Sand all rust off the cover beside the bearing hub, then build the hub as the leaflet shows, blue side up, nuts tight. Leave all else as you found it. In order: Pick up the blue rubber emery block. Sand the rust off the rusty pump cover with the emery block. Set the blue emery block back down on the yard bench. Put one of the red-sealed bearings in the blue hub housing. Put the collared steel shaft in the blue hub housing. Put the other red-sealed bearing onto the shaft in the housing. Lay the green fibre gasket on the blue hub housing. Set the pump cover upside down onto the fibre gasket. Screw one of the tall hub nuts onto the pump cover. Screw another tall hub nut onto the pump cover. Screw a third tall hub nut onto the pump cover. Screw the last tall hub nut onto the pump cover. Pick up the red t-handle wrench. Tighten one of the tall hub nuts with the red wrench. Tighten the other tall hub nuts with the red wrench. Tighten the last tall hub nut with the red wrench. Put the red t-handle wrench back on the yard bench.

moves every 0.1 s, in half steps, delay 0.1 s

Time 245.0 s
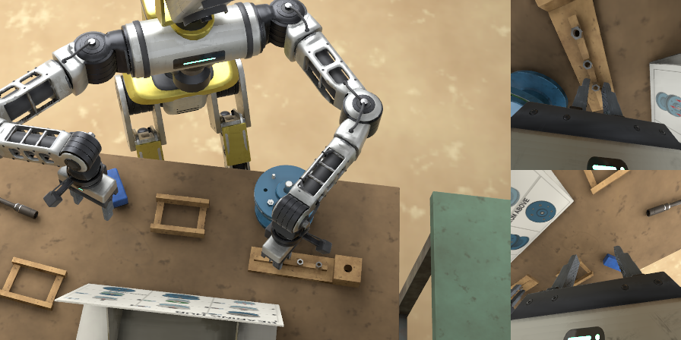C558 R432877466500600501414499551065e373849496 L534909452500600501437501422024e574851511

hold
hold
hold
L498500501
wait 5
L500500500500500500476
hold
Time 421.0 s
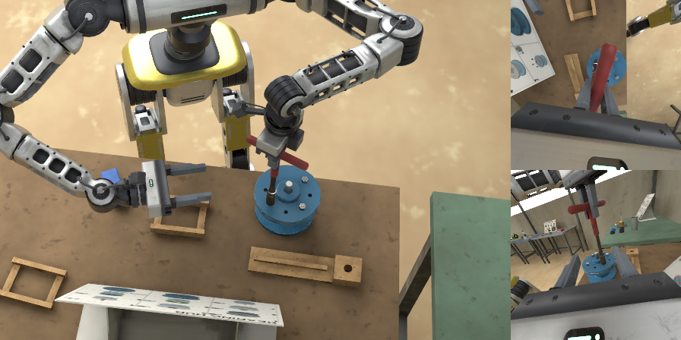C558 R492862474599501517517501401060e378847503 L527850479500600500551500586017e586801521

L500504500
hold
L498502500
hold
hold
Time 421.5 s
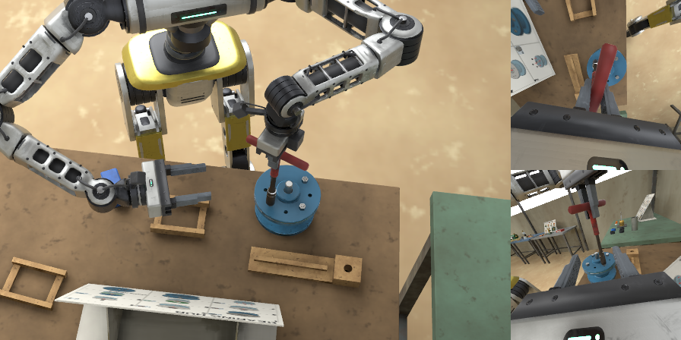C558 R492862474599501517517501401060e378847503 L527850479500600500551500586017e586801521

L500502502
hold
hold
L500502500
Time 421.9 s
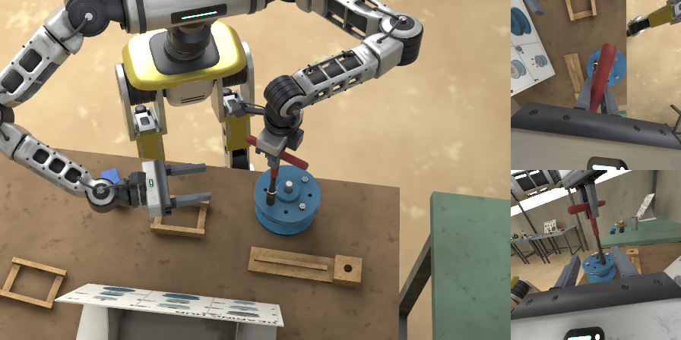C558 R492862474599501517517501401060e378847503 L526850479500600500551500586017e586801521

hold
L500502498
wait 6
L500502500
hold
hold
L502502500
L501502502
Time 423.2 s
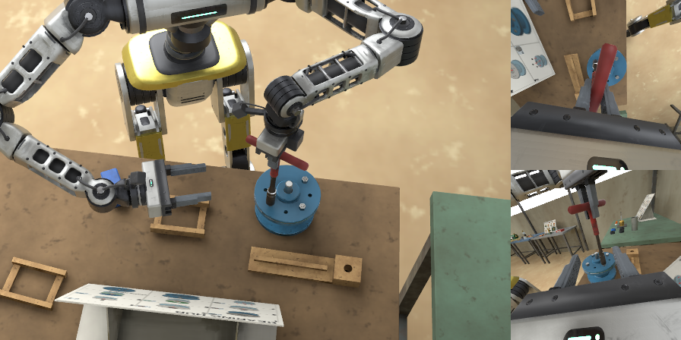C558 R492862474599501517517501401060e378847503 L526850479500600500551500586017e586801520

hold
L500502500
hold
hold
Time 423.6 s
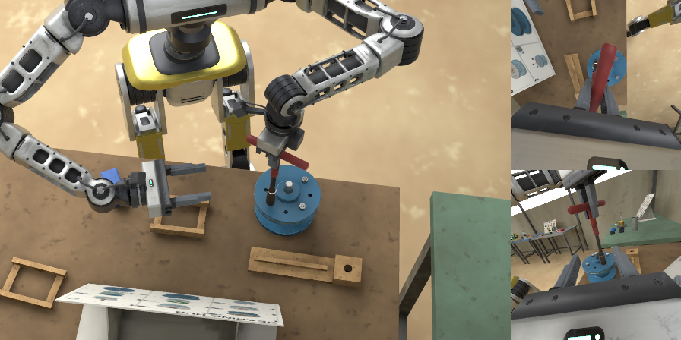C558 R492862474599501517517501401060e378847503 L527850479500600499551501586017e586801521

L500502500
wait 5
L500498500
L501496502498500501500
L504494507495500503500
L503494505
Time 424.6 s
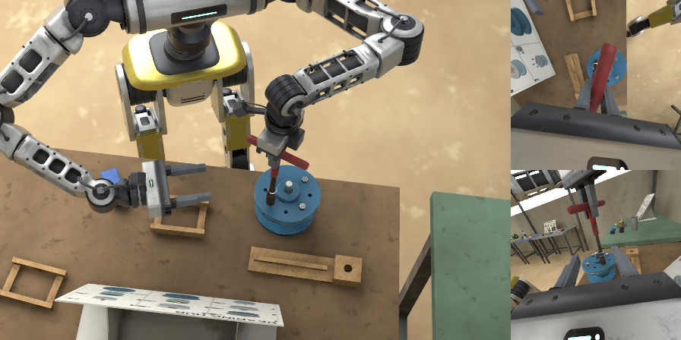C558 R492862474599501517517501401060e378847503 L527849480499600498551502586017e587801522

L501494502498500501500
hold
hold
hold
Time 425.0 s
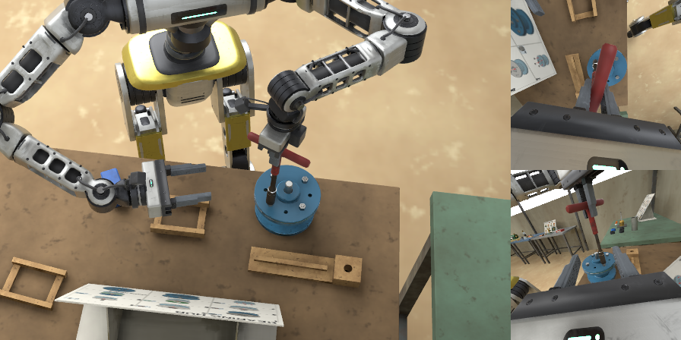C558 R492862474599501517517501401060e378847503 L527849480498600497551503586017e588801522

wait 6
L500496500
L500492500
L500488500
L500486500
L500490500
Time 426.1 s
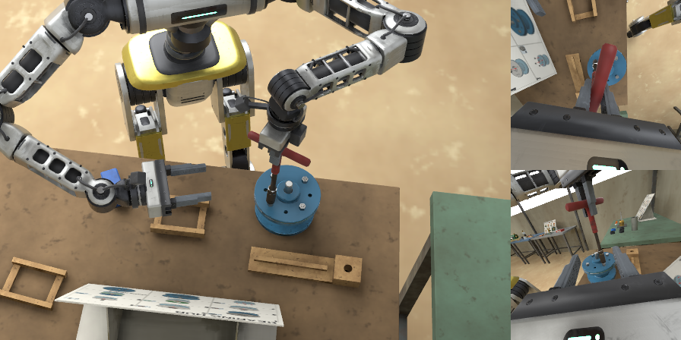C558 R492862474599501517517501401060e378847503 L527848480498600497551503586017e587801522

hold
hold
hold
L500498500500480500500
L500498500500446500500
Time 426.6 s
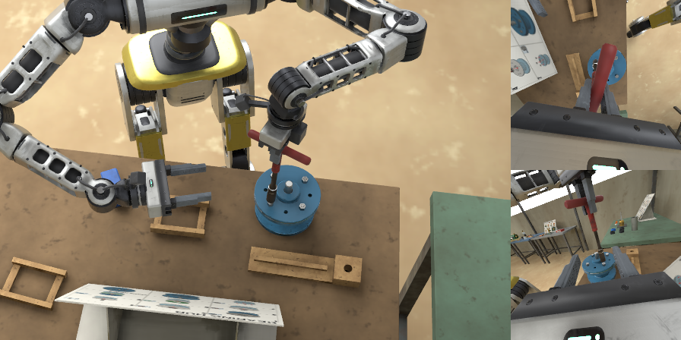C558 R492862474599501517517501401060e378847503 L527847480498600497549503587017e587800522

L500498500500422500500
L500498500500416500500e498488501
L500498500500414500500
L500498500500414500500
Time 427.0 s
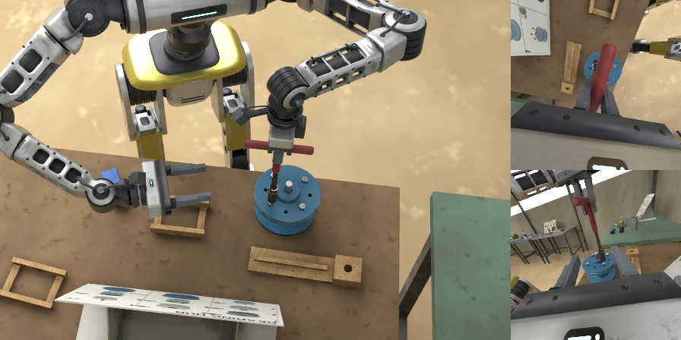C558 R492862474599501517517501401060e378848502 L527846480500600497504503600017e587799522

L502498500500414500500e498486501
L502498500500412500500
L502498500500412500500
L500500500500414500500
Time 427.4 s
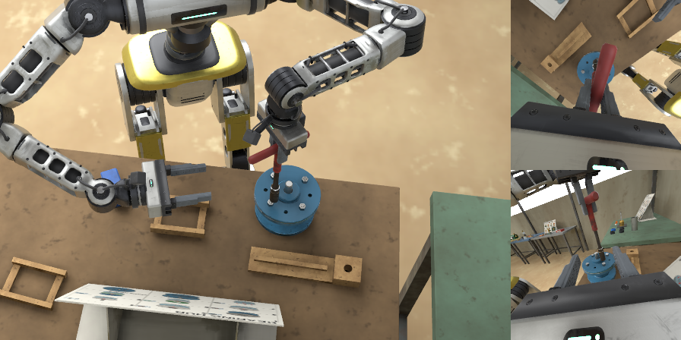C558 R492862474599501517517501401060e378848502 L528846480502600497437503577017e586796522

L502500500500414500500e496486499
L501498502500414500500
L500496500500412500500
L500500500500412500500
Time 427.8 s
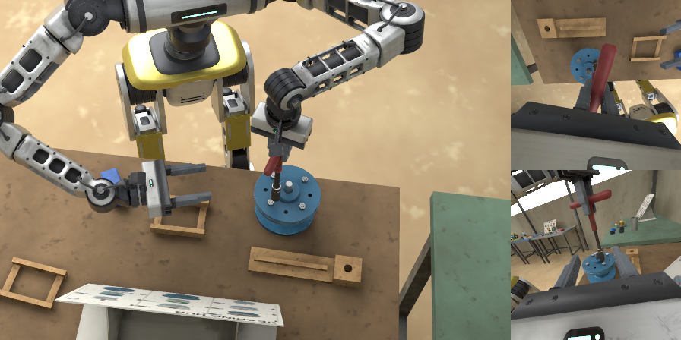C558 R492862474599501517517501401060e378847503 L528846481503600499403504525017e585794522

L500498500500414500500e494486501
L500498502500414500500
L500498502500414500500
L500498500500414500500
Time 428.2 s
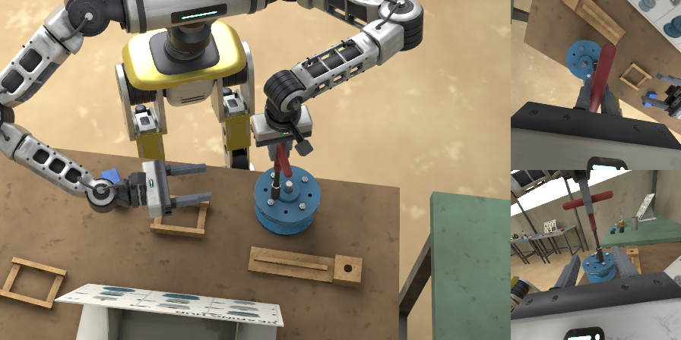C558 R492862474599501517517501401060e378847503 L528846481503600502405504469017e585792522

L500498500500412500500e495484503
L500498500500412500500
L500498500500432500500
L500498500500466500500
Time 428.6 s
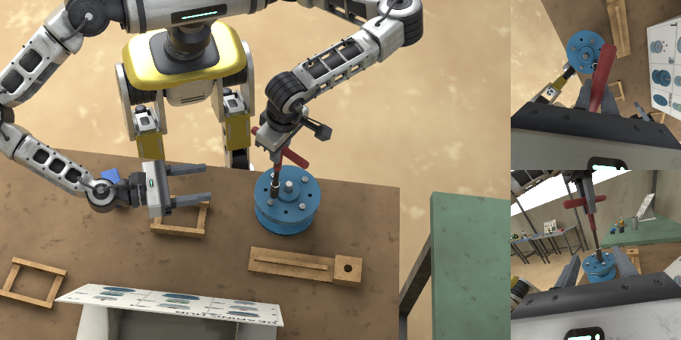C558 R492862474599501517517501401060e378847503 L528846481502600504448504415017e584789523

hold
hold
hold
hold
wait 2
